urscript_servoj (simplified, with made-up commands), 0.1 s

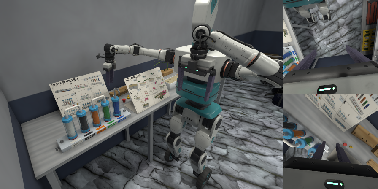R joints 103 70 -90 87 -93 100 74, 474 -481 1051, 7 -10 -99, -85 -53 0, 46. L joints 111 37 -74 98 113 -114 68, 406 170 1186, 0 0 -100, 0 100 0, 128. Torso joints 390. Base. Camera 982 476 1516, -57 -66 -48, -75 66 -2
right: servoj([1.8009, 1.2204, -1.5778, 1.5218, -1.6170, 1.7484, 1.2972])
right: rq_move(163)
left: servoj([1.9394, 0.6514, -1.2992, 1.7140, 1.9661, -1.9979, 1.1909])
left: rq_move(0)
set_torso([0.390])
set_base([0.000, 0.000, 0.0000])

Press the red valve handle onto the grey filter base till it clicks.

right: servoj([1.7903, 1.2944, -1.5759, 1.5844, -1.6506, 1.7133, 1.1339])
